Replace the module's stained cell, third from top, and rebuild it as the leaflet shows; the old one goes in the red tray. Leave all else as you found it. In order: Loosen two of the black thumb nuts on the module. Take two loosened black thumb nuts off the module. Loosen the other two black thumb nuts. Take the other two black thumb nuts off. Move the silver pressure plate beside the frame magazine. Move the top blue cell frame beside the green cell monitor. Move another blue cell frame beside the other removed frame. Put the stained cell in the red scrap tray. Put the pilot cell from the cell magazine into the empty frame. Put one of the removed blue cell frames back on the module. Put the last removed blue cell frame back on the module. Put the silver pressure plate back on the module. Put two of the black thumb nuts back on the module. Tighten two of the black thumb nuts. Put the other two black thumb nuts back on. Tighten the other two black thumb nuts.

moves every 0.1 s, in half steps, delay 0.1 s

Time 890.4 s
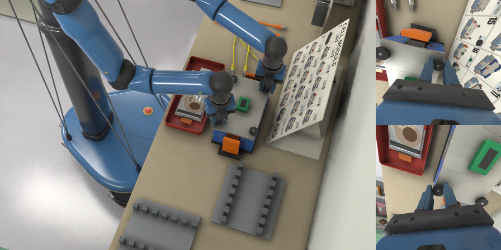C561 R522893470500600500600500498027e445845486 L565893503500600500588500453027e504817551

R502500498500608500500 L500500500500606500500
R502500498500608500500 L500500500500606500500
R502500498500608500500 L500500500500608500500
R500500498500608500500 L500500500500608500500
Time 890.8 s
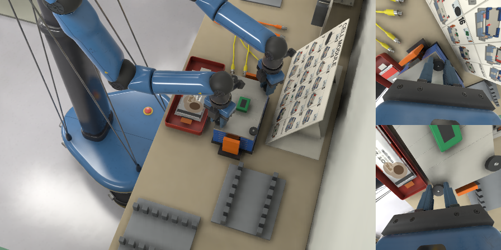C561 R522893470500600500566500425027e445845486 L565893503500600500526500403027e504817551

R500500498500608500500 L500500500500608500500
R500500498500600500515 L500500500500600500514
R500500498500562500509 L500500500500562500510
L500500500500522500500
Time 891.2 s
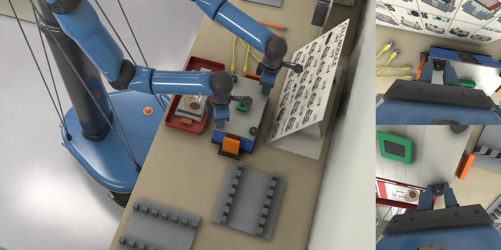C561 R522893470500600500504500400035e445845486 L565893503500600500459500409027e504817551

R500500500
R500500502500500500500
hold
hold
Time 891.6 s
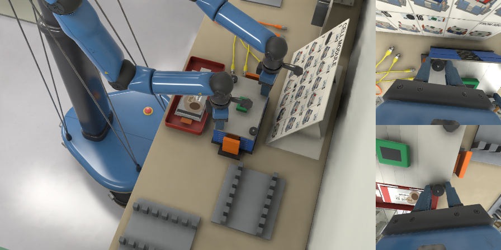C561 R522893470500600500503500400036e445845486 L565893503500600500458500409037e504817551

hold
R500500500500454500500 L500500500500454500500
R500500498500408500500 L500500500500408500500
R500498500500394500500 L500498500500394498500
R498498500500392500500 L500498500500392500500
